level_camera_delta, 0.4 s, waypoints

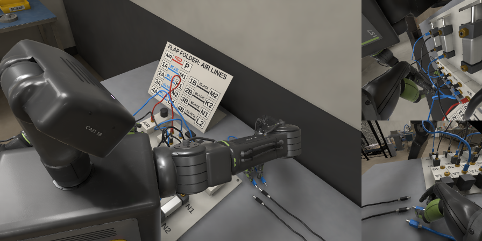R 342 799 485, 22 74 -63, -95 0 -32, 10, tips 15 29 124, 15 65 126, 7 44 75, -10 40 66, -21 39 60. L -118 637 574, 87 34 35, -37 -1 93, 11, tips 15 -28 124, 15 -66 125, 6 -43 74, -10 -40 66, -21 -39 60. Base. Camera 826, 4 71 70, 100 -6 0

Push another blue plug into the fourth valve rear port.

R500523500500500500501t500500500i500500500m500500500r500500500l500500500 L500500500500500500501t500500500i500500500m500500500r500500500l500500500 B500500500
